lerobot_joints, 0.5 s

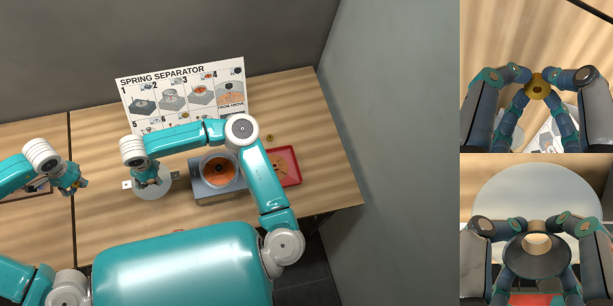R joints 103 18 -70 91 -81 92 50, 367 61 146, 0 0 -100, -71 -71 0, 29, tips 0 -20 122, 21 0 122, 0 22 123, -22 0 123. L joints 125 81 -104 122 -62 80 126, 374 273 200, 0 0 -100, 37 93 0, 20, tips 0 17 122, 15 0 122, 0 -17 122, -18 0 122. Torso joints 352. Base. Camera -77 -110 1246, 39 -8 -92, -21 -98 -1
{"right_j1.pos": 103.4, "right_j2.pos": 17.9, "right_j3.pos": -70.1, "right_j4.pos": 91.0, "right_j5.pos": -80.8, "right_j6.pos": 92.3, "right_j7.pos": 49.7, "right_grip.pos": 23, "right_thumb_x.pos": 0.0, "right_thumb_y.pos": -20.4, "right_thumb_z.pos": 122.1, "right_index_x.pos": 20.8, "right_index_y.pos": 0.0, "right_index_z.pos": 122.3, "right_middle_x.pos": 0.0, "right_middle_y.pos": 22.3, "right_middle_z.pos": 122.8, "right_ring_x.pos": -21.8, "right_ring_y.pos": 0.0, "right_ring_z.pos": 122.7, "left_j1.pos": 124.7, "left_j2.pos": 80.9, "left_j3.pos": -104.2, "left_j4.pos": 122.2, "left_j5.pos": -62.2, "left_j6.pos": 80.0, "left_j7.pos": 126.3, "left_grip.pos": 16, "left_thumb_x.pos": 0.0, "left_thumb_y.pos": 16.5, "left_thumb_z.pos": 122.3, "left_index_x.pos": 15.4, "left_index_y.pos": 0.0, "left_index_z.pos": 122.3, "left_middle_x.pos": 0.0, "left_middle_y.pos": -16.9, "left_middle_z.pos": 122.0, "left_ring_x.pos": -18.4, "left_ring_y.pos": 0.0, "left_ring_z.pos": 122.3, "t1.pos": 352.2, "forward.pos": 0.0, "left.pos": 0.0, "turn_left.pos": 0.0}

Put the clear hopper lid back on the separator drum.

{"right_j1.pos": 107.1, "right_j2.pos": 23.6, "right_j3.pos": -65.3, "right_j4.pos": 93.0, "right_j5.pos": -75.0, "right_j6.pos": 97.5, "right_j7.pos": 48.9, "right_grip.pos": 11, "right_thumb_x.pos": 0.0, "right_thumb_y.pos": -6.8, "right_thumb_z.pos": 115.3, "right_index_x.pos": 1.0, "right_index_y.pos": 0.0, "right_index_z.pos": 112.4, "right_middle_x.pos": -1.0, "right_middle_y.pos": -1.1, "right_middle_z.pos": 110.0, "right_ring_x.pos": 0.5, "right_ring_y.pos": 0.0, "right_ring_z.pos": 110.9, "left_j1.pos": 124.7, "left_j2.pos": 80.9, "left_j3.pos": -104.2, "left_j4.pos": 122.2, "left_j5.pos": -62.2, "left_j6.pos": 80.0, "left_j7.pos": 126.3, "left_grip.pos": 4, "left_thumb_x.pos": 0.0, "left_thumb_y.pos": 0.2, "left_thumb_z.pos": 113.1, "left_index_x.pos": -4.6, "left_index_y.pos": -4.0, "left_index_z.pos": 110.3, "left_middle_x.pos": 2.0, "left_middle_y.pos": 7.0, "left_middle_z.pos": 107.5, "left_ring_x.pos": 1.6, "left_ring_y.pos": -4.0, "left_ring_z.pos": 111.3, "t1.pos": 352.2, "forward.pos": 0.1, "left.pos": 0.0, "turn_left.pos": 0.0}
